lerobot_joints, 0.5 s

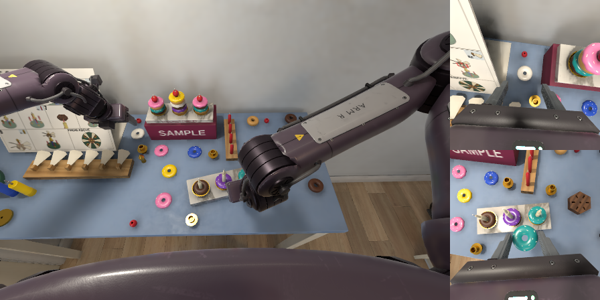R joints 98 24 -113 136 -75 -34 8, 349 -60 118, 42 9 -90, 22 -98 0, 55. L joints 103 59 -120 92 -50 -8 -56, 602 345 123, 43 0 -91, 2 -100 1, 70. Torso joints 763. Base. Head -2 56. Camera 127 -1 642, 55 -2 -83, -4 -100 0
{"right_j1.pos": 98.4, "right_j2.pos": 23.6, "right_j3.pos": -112.6, "right_j4.pos": 136.2, "right_j5.pos": -74.7, "right_j6.pos": -33.5, "right_j7.pos": 8.4, "right_grip.pos": 50, "left_j1.pos": 103.3, "left_j2.pos": 58.6, "left_j3.pos": -120.1, "left_j4.pos": 92.2, "left_j5.pos": -49.9, "left_j6.pos": -7.9, "left_j7.pos": -56.2, "left_grip.pos": 64, "t1.pos": 763.2, "forward.pos": 0.0, "left.pos": 0.0, "turn_left.pos": 0.0, "pan.pos": -2.1, "tilt.pos": 56.1}

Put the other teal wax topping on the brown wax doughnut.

{"right_j1.pos": 107.2, "right_j2.pos": 1.8, "right_j3.pos": -111.9, "right_j4.pos": 123.9, "right_j5.pos": -70.4, "right_j6.pos": -21.2, "right_j7.pos": 18.0, "right_grip.pos": 48, "left_j1.pos": 103.5, "left_j2.pos": 58.5, "left_j3.pos": -120.0, "left_j4.pos": 92.2, "left_j5.pos": -50.2, "left_j6.pos": -7.9, "left_j7.pos": -56.1, "left_grip.pos": 64, "t1.pos": 761.5, "forward.pos": 0.0, "left.pos": 0.1, "turn_left.pos": 0.0, "pan.pos": -2.1, "tilt.pos": 56.1}
